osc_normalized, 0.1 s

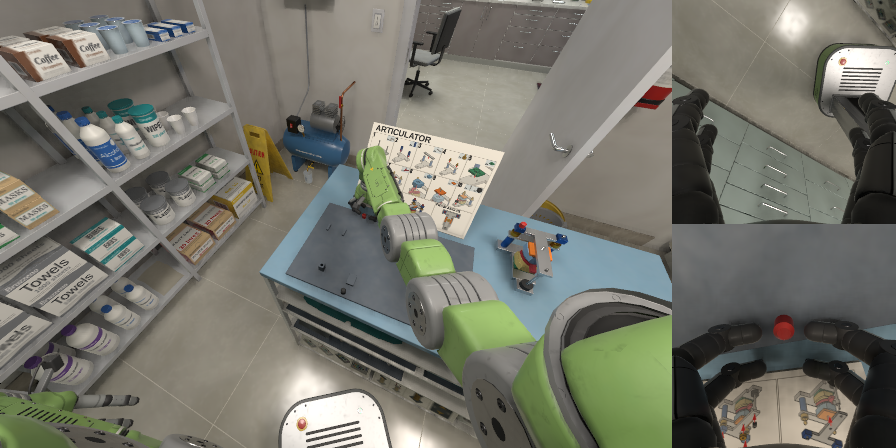R 701 -236 10, 6 -6 -100, 70 72 0, 32, tips 18 -24 131, 18 24 131, -18 24 130, -18 -24 131. L 203 462 86, 0 0 -100, 0 -100 0, 126, tips 18 74 147, 18 -74 147, -18 -74 147, -18 74 147. Base. Head -10 50. Camera 110 -13 699, 63 -11 -77, -17 -98 0

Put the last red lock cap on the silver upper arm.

[0.000, 0.000, 0.000, 0.000, 0.000, 0.000, 0.49, 0.000, 0.000, 0.000, 0.000, 0.000, 0.000, 0.000, 0.000, 0.000, 0.000, 0.000, 0.000, 0.000, 0.000, 0.000, 0.000, 0.000, 0.000, -1.00, 0.000, 0.000, 0.000, 0.000, 0.000, 0.000, 0.000, 0.000, 0.000, 0.000, 0.000, 0.000, 0.000, 0.000, 0.000, 0.000, 0.000]
